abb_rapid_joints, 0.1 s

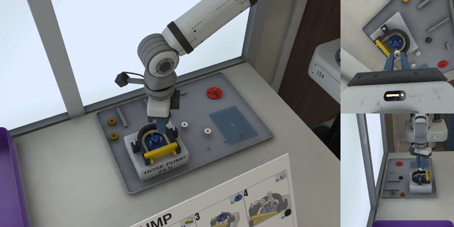R joints 1 49 70 0 61 28, 728 -16 130, -1 0 -100, -49 -87 0, 18. Torso joints 480. Camera 927 492 794, -26 -60 -75, -91 41 -1
MoveAbsJ [1.4,49.2,70.2,0.1,60.9,28.2], vmax, fine, tool0;
g_MoveTo 18.1;
Set_torso [480.0];

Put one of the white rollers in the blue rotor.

MoveAbsJ [1.2,50.7,70.2,-0.2,59.1,28.8], vmax, fine, tool0;
g_MoveTo 12.2;
